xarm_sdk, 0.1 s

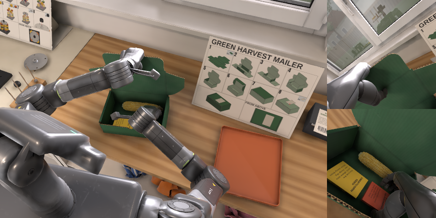R 464 -22 779, -3 0 -100, 100 5 -3, 64, tips 15 8 124, 21 87 125, 4 87 125, -13 87 122, -28 89 109. L 571 14 999, 34 2 -94, -94 -5 -34, 0, tips 15 -37 123, 22 -49 125, 4 -51 124, -13 -52 122, -28 -78 110. Base. Camera -73 -234 1728, 55 14 -83, 21 -98 -3
right.set_servo_cartesian([463.8, -21.6, 778.5, -178.3, -0.3, 93.1])
right.set_gripper_position(568)
right.move_thumb(15.4, 7.7, 124.1)
right.move_index(21.0, 87.1, 125.5)
right.move_middle(4.1, 86.5, 125.1)
right.move_ring(-13.0, 87.0, 121.6)
right.move_little(-27.8, 89.1, 108.9)
left.set_servo_cartesian([570.6, 13.6, 999.0, -160.3, 0.0, -87.0])
left.set_gripper_position(0)
left.move_thumb(15.4, -36.8, 123.3)
left.move_index(21.9, -49.0, 125.1)
left.move_middle(3.9, -50.5, 123.8)
left.move_ring(-12.6, -51.6, 122.0)
left.move_little(-28.1, -78.3, 109.6)
base.move(0.0, 0.0, 0.0)

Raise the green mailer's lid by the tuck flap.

right.set_servo_cartesian([462.3, -23.3, 770.6, -176.8, -0.1, 93.0])
right.set_gripper_position(592)
right.move_thumb(15.2, 7.4, 124.0)
right.move_index(21.0, 87.7, 125.4)
right.move_middle(3.4, 90.9, 127.0)
right.move_ring(-13.0, 87.6, 121.6)
right.move_little(-27.8, 89.6, 108.7)
left.set_servo_cartesian([544.6, 12.4, 988.6, -154.6, -0.1, -87.0])
left.move_thumb(20.2, -73.8, 102.8)
left.move_index(18.1, -25.1, 112.1)
left.move_middle(5.1, -41.5, 118.9)
left.move_ring(-12.2, -45.1, 120.0)
left.move_little(-27.9, -77.7, 109.7)
base.move(0.1, 0.1, 0.0)
